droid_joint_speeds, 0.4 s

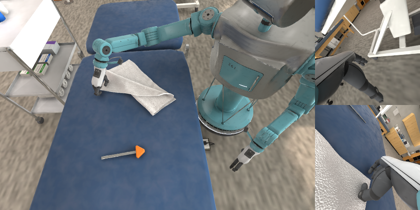R joints 82 51 -32 63 65 -73 -28, 706 -484 751, 2 -15 -99, 93 36 -4, 22, tips 16 21 107, 17 72 108, 6 43 74. L joints -4 17 -5 118 4 -54 15, 429 260 465, -1 0 -100, -100 0 1, 96, tips 15 12 123, 21 -106 124, 4 -106 125. Torso joints 70. Camera 860 104 1402, -36 -39 -85, -68 73 -5

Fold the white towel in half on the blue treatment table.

[-0.03, 0.00, 0.00, 0.00, 0.00, 0.03, -0.01, 0.77, 0.000, 0.000, 0.000, 0.000, 0.000, 0.000, 0.000, 0.000, 0.000, 0.00, 0.00, 0.00, 0.00, 0.00, 0.00, 0.00, 0.00, 0.000, 0.000, 0.000, 0.000, 0.000, 0.000, 0.000, 0.000, 0.000, 0.000]
